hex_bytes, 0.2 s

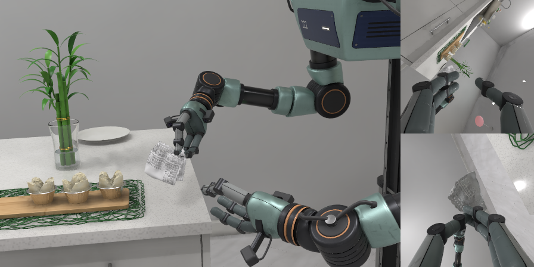R -60 338 1163, -30 41 -86, 30 90 33, 0, tips 0 0 143, 12 1 146, -12 4 147. L 13 339 865, -71 0 70, -42 -80 -43, 28, tips 0 23 146, 12 -23 146, -12 -22 147. Camera 1415, -1 25 97, 100 4 0

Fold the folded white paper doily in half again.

81E8A37656B8894704FFF800800800800800800800800800800800800800800800C62800800800800800800800800800
